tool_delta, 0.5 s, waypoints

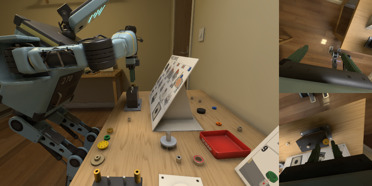R -46 155 755, 1 100 -1, 9 0 100, 36. L -63 49 1125, 0 100 0, -5 0 -100, 110. Base. Camera 297, -1 30 95, 100 5 0

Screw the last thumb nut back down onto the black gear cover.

R513369491501501569500 L500500500 B500500500
